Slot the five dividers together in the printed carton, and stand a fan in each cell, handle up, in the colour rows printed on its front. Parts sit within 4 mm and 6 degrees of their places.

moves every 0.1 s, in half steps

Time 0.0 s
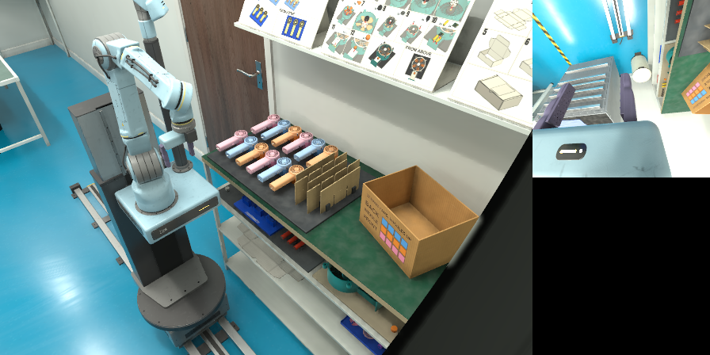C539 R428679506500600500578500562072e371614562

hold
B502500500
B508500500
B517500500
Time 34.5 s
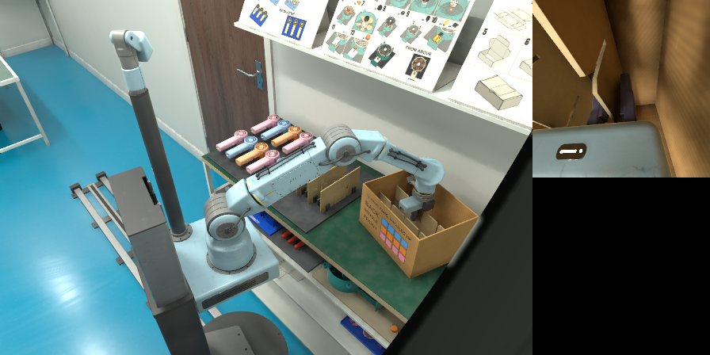C539 R613756501500600500593500538015e541668492

hold
hold
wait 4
R500472500
R500444500
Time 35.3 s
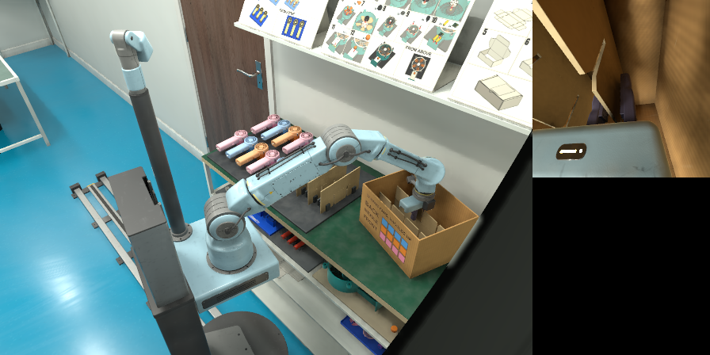C539 R613754502500600500593500538015e540667492

R500430500
R500430500
R500416500
R497404501500498500500
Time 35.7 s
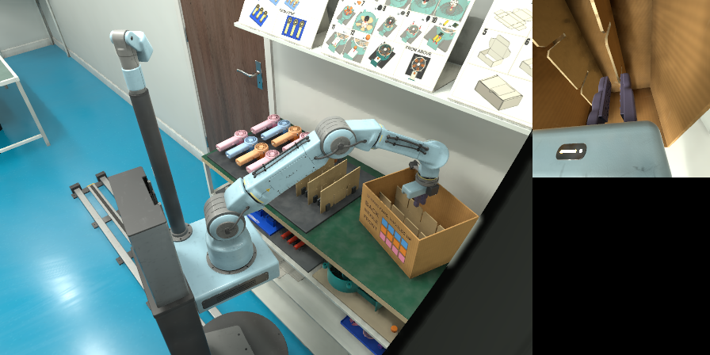C539 R613737502500600500593500538015e536660491

R485406509500488500500
R471416520500474500500
R454446534500458500500
R440480545500444500500
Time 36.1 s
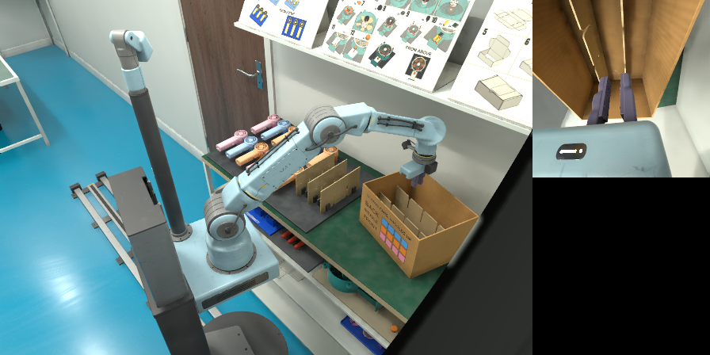C539 R606719506500600500584500555015e528649492

R434498549499438502500
R430500552499438502500e460460497
R433502551500440500500
R436504550500440500500
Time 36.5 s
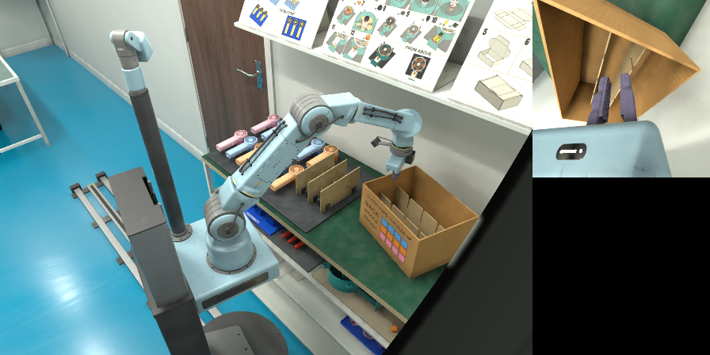C539 R592719517500600500549500587015e519640492

R434510554500438500500
R433516551500438500500
R432520548500438500500
R430524547499438502500
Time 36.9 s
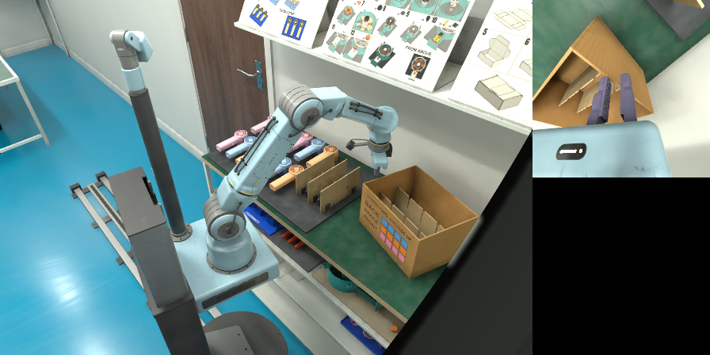C539 R577723528501600500503500600015e512635493

R432528548499440502500
R433530546500440500500
R436532545500442500500
R443532544500446500500
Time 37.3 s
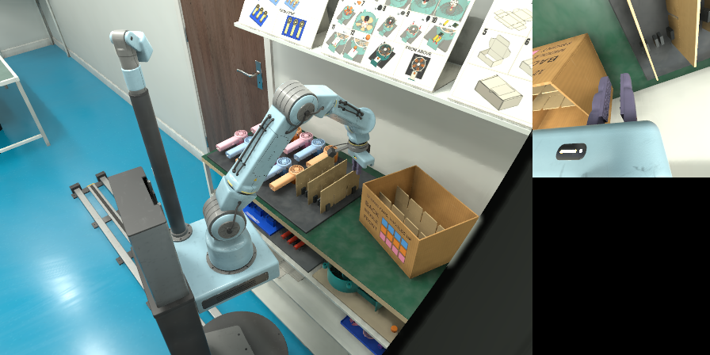C539 R563728537500600500463500593015e509633495

R453528536502456501500
R465520524502470501500
R482510511500484500500
hold
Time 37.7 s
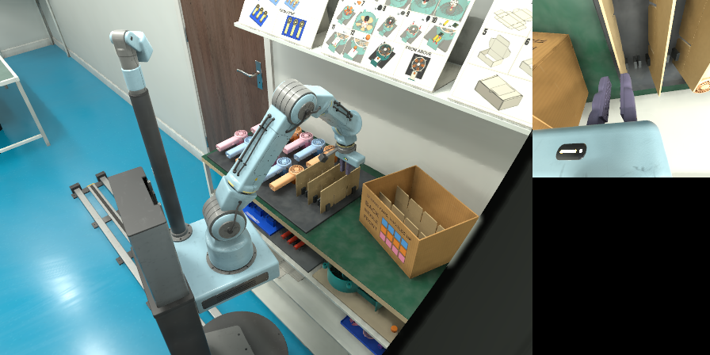C539 R554734544500600500437500578015e509634497

hold
hold
R499522502
R497546503500502500500
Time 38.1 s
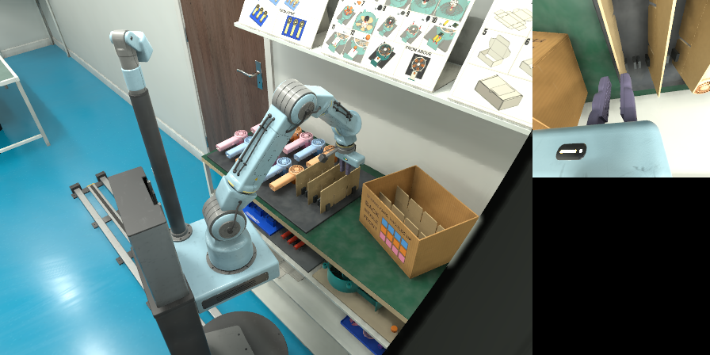C539 R554736545500600500437500578015e510634498

R498558504
R499556502
R501550498
R501544498
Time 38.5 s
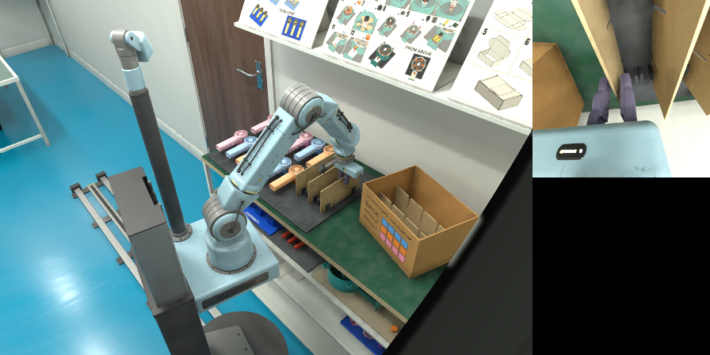C539 R554748545500600500438500578015e515639502

R502536496
R502528496
R502516496
hold
